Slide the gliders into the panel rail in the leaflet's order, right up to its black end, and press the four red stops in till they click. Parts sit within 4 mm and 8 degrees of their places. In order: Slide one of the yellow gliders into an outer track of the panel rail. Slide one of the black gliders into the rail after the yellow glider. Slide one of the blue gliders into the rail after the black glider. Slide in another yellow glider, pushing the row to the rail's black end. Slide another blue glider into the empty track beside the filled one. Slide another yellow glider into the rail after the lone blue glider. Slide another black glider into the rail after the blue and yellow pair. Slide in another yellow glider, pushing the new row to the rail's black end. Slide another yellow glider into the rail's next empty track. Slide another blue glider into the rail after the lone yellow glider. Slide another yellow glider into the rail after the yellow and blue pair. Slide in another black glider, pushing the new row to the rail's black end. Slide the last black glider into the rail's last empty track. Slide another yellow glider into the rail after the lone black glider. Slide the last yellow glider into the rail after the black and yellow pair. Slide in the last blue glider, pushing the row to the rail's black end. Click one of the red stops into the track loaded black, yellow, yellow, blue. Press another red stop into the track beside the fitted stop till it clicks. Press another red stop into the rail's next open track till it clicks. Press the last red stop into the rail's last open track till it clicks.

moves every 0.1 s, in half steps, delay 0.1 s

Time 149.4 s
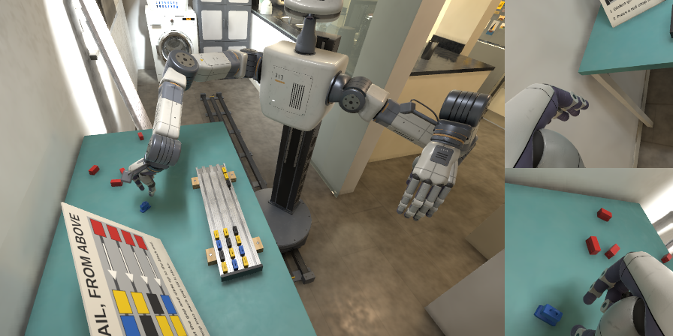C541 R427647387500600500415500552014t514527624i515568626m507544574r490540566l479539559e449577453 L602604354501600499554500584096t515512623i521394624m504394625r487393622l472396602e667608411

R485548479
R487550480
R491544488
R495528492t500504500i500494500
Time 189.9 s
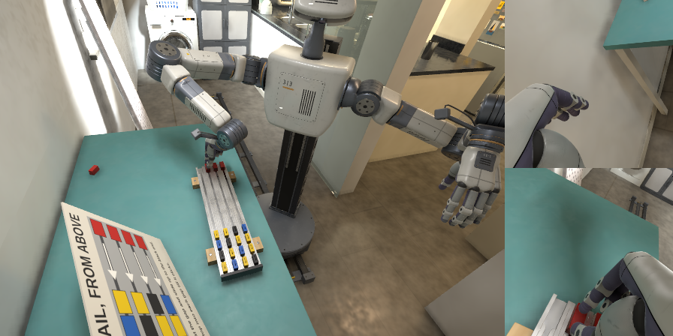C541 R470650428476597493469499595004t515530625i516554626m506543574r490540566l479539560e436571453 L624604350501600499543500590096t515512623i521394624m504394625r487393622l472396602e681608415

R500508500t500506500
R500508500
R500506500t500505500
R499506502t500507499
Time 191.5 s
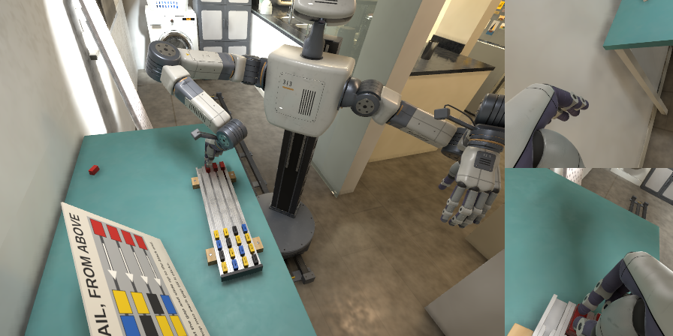C541 R470650428475597493469499595004t515532624i516559627m506543571r490540563l479539556e436571453 L624604350501600499543500590096t515512623i521394624m504394625r487393622l472396602e681608415

R423480495500512504500t500492500r500500502l500500502e476484546
R394486493497516508500m500500501r500500502e472490556
R376496491497518508500i500501500l500500501
R365500489498520511500
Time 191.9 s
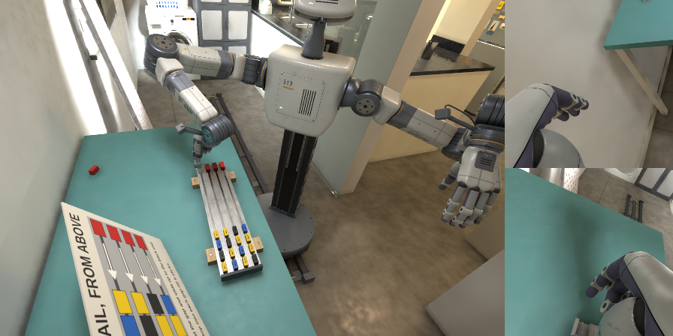C541 R456646427472596494476499597030t515515624i515578626m506543574r490540565l479539559e432568462 L624604350501600499543500590096t515512623i521394624m504394625r487393622l472396602e681608416

R360500486498520511500
R360498486500520512500
R362498487500520512500
R364502488500520512500e497506505
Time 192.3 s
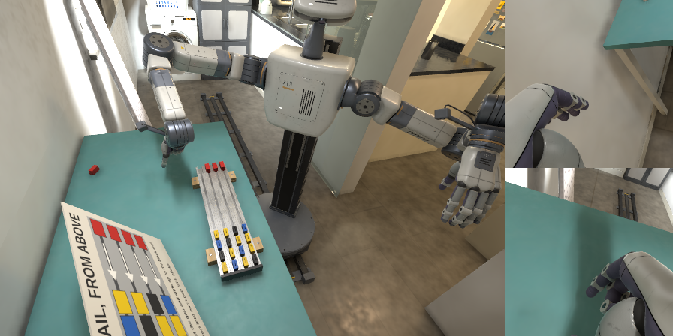C541 R430645425466594497490499599031t515515624i515578626m506543574r490540565l478539559e427570470 L624604350501600499543500590096t515512623i521394624m504394625r487393622l472396602e681608415

R365504489498520511500
R366504487500520512500
R366504487500520512500
R375502485500518512500
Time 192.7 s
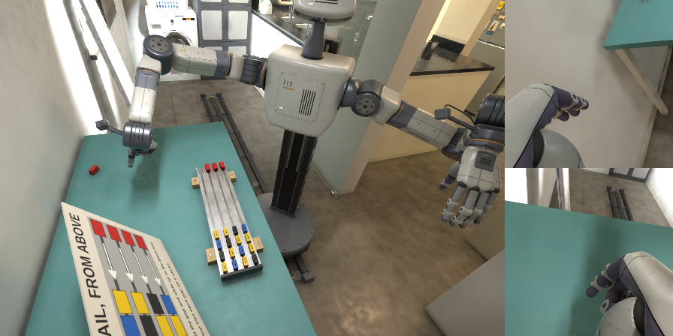C541 R400646423459591503506499600031t515515624i515578626m506543574r490540566l478539559e427574468 L624604350501600499543500590096t515512623i521394624m504394625r487393622l472396602e681608416

R388502487501516510500
R415502489500512507500
R443502493501508506500
R470500495500504504500
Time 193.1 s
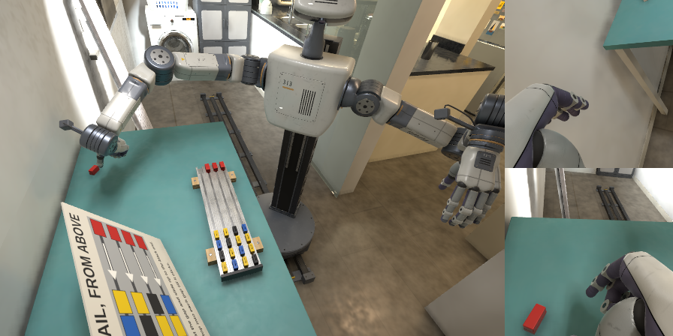C541 R381646421456589508516499599031t515515624i515578626m506543574r490540566l478539559e429578462 L624604350501600499543500590096t515512623i521394624m504394625r487393622l472396602e681608415

hold
hold
hold
R479516503
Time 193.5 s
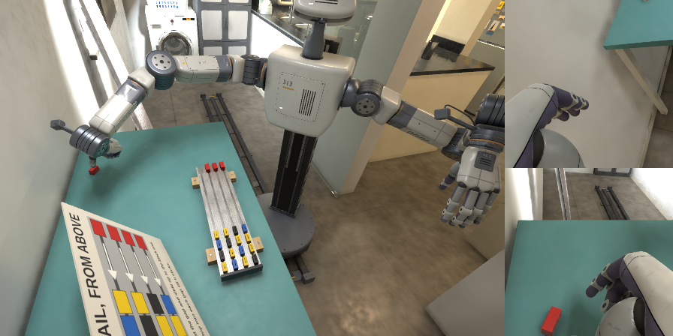C541 R377646421454589509517499598031t515515624i515578626m506543574r490540566l478539559e430580459 L624604350501600499543500590096t515512623i521394624m504394625r487393622l472396602e681608415

R460534508
R447552509
R454556506
R469548504
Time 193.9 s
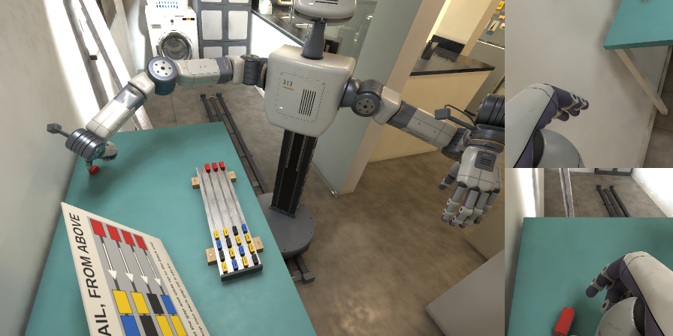C541 R371651422454589509518499598031t515515624i515578626m506543574r490540566l478539559e431586456 L624604350501600499543500590096t515512623i521394624m504394625r487393622l472396602e681608415

R486532500t500507500i500494500
R496516500t500513500i500488500
R501508498t500512500i500487500
Rt500505500i500497500
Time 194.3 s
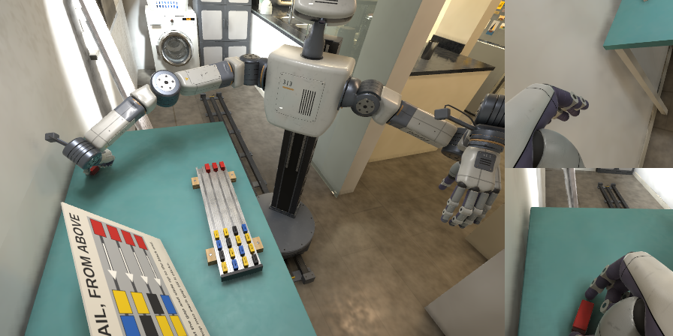C541 R367658423454588509518499598021t515521625i515572626m506543574r490540566l478539559e434593453 L624604350501600499543500590096t515512623i521394624m504394625r487393622l472396602e681608415

R500502500t500506498i501492498m500500499
Rt501514496i502484495m500500497r500500497l501501498
Rt501519494i503480493
Ri503481494m500500497r500500497l501501497
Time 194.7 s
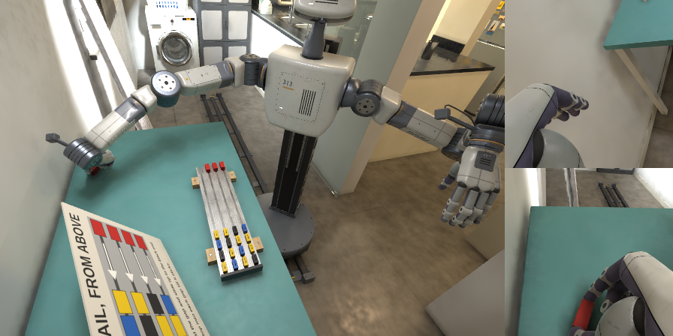C541 R367659423454588509517499598016t515524624i515568625m506543572r490540564l479539558e434593453 L624604350501600499543500590096t515512623i521394624m504394625r487393622l472396602e681608415

R500498500t501521494i503480494m500500497r500500497
R500486500m500500497r500500497l500500498
R503468499m500500497r500500497l500500498
R513448501500498500500
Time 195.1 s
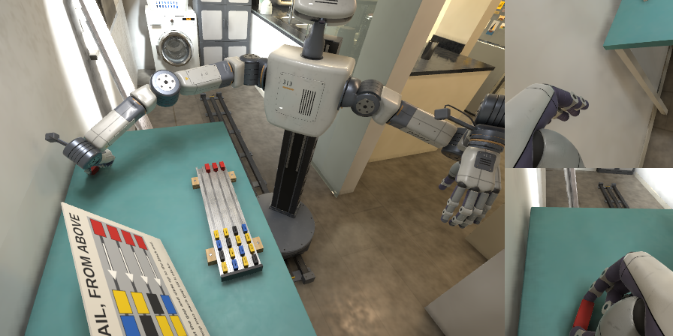C541 R367656423454588509517499598016t515525624i515568625m507544568r490540560l479540555e433591453 L624605350501600499543500590096t515512623i521394624m504394625r487393622l472396602e681608415

R533438504500494500500m500500497r500501497l500501498
R565440505500490500500e466432566
R593454506500488500500t502520494m500500497l500501498
R617474505500484500500r499501499l500501498
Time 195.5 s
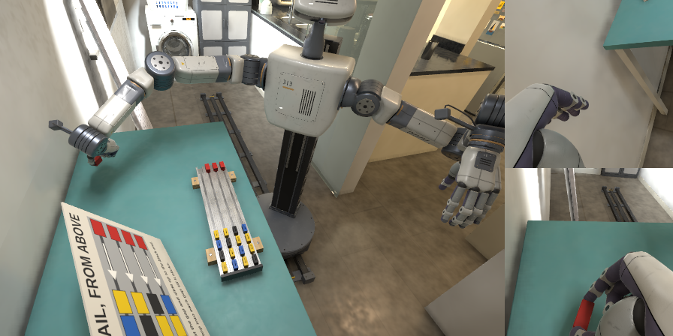C541 R375646423454588507513499599016t515525624i515568625m507544565r491541557l479541553e429581461 L624604350501600499543500590096t515512623i521394624m504394625r487393622l472396602e681608415

R633488505501482498500
R643498505501480498500t502520495m500501499r500501499
R643500505501480498500
R643500505501480498500e502482504
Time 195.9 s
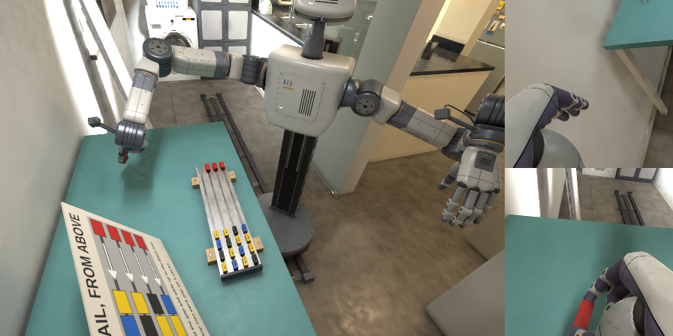C541 R401644424453588500500499600016t515525624i515568625m507544563r490542556l478542551e426574472 L624605350501600499543500590096t515512623i521394624m504394625r487393622l472396602e681608416

R644500507501480498500m500501499r499502499e507484488
R644502507501480498500e511490474
R641506508501480498500e517492461
R644506507501480498500e533472440
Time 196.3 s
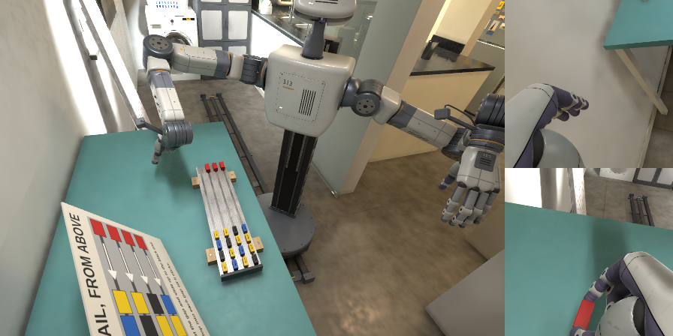C541 R428643425453588494486499599017t515525624i515568625m507545562r490543555l478542551e427571471 L624604350501600499543500590096t515512623i521394624m504394625r487393622l472396602e681608416

R643506509501482498500e543470428
R632510507501484498500
R610520505501486498500
R579528502501488498500
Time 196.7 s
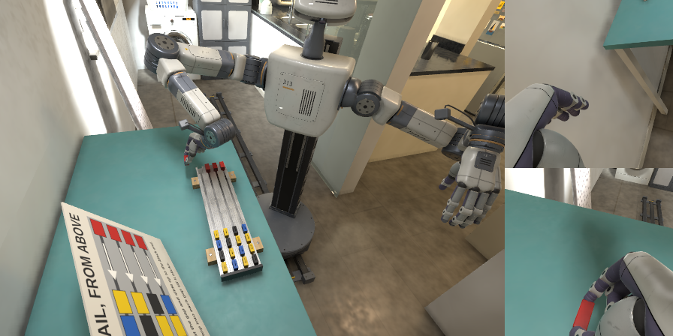C541 R455645427454588488474499596017t515525624i515568625m507545562r490543555l478542551e433567458 L624605350501600499543500590096t515512623i521394624m504394625r487393622l472396602e681608415

R551534501
R526530500
R512522500499498497500
R503512499
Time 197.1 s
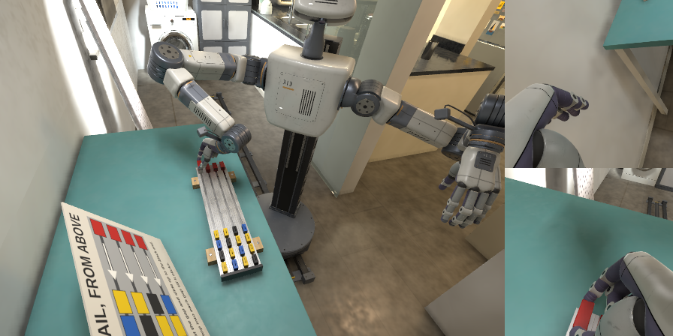C541 R464650427455588486470499595017t515525624i515568625m507545562r490543555l478542551e438571450 L624604350501600499543500590096t515512623i521394624m504394625r487393622l472396602e681608415

R500504500501500498500
hold
R500500500
hold
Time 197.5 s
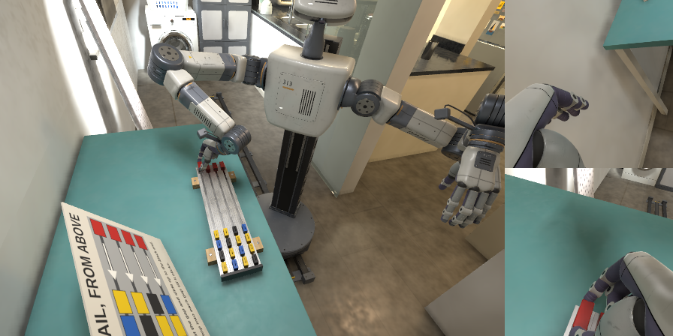C541 R464651427455588486469499595017t515525624i515568625m507545562r490543555l478542551e438572449 L624604350501600499543500590096t515512623i521394624m504394625r487393622l472396602e681608415

hold
R498502499
R497504498
R497510498
R498512499
R500514500
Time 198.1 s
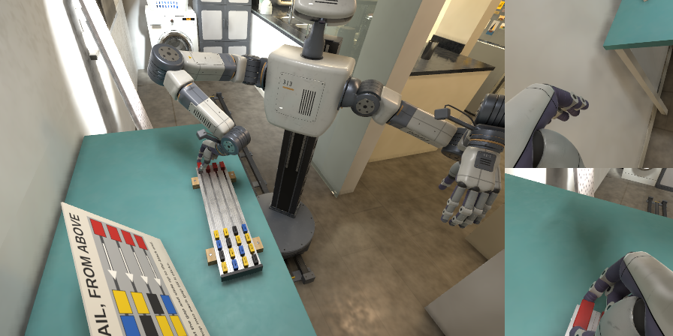C541 R463652427455589486469499595017t515525624i515568625m507545562r490543555l478542551e438572449 L624604350501600499543500590096t515512623i521394624m504394625r487393622l472396602e681608415

R500512500
R501512498
R501510498
R500508500
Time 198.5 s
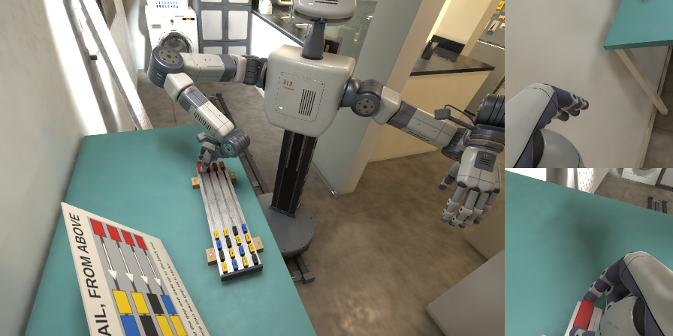C541 R463655427455588486469499595017t515525624i515568625m507545562r490543555l478542551e438574448 L624604350501600499543500590096t515512623i521394624m504394625r487393622l472396602e681608415

R500508500
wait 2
R498504499
R498502499t500515496i502485496
Rt500505499i501495499
Rt500499500i500501500
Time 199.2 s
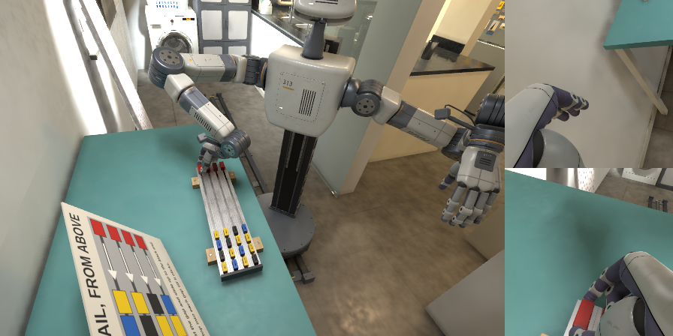C541 R463655427455588486469499595017t515525624i515568625m507545562r490543555l478542551e439574448 L624605350501600499543500590096t515512623i521394624m504394625r487393622l472396602e681608415

Rt500497500i500503500
Rt500495500i500504500
Rt500491500i500509500m500499505r500498504l500498504
Rt500490500i500507500m500498507l500499503
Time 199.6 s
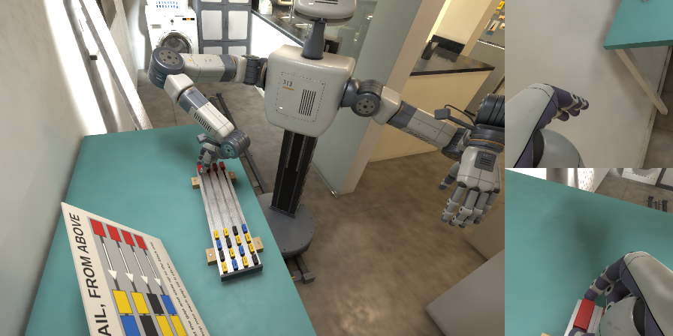C541 R463655427455588486469499595022t515521624i515573625m507545563r490543556l478542551e439574448 L624604350501600499543500590096t515512623i521394624m504394625r487393622l472396602e681608415

Rt500491500i500504500m500498507r500498507l501498505
Rm500500506r500500504l501500503
R500500500m500500505r500500504l500500503
Rl500500502
